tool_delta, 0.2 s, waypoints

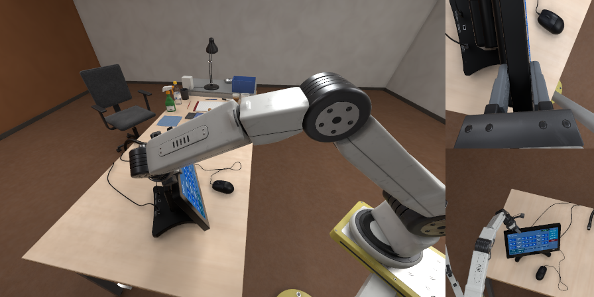R -154 401 368, 6 81 59, 92 -27 28, 23. Camera 708, 0 63 78, 100 0 0

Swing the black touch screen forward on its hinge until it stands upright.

R492518515513498509477
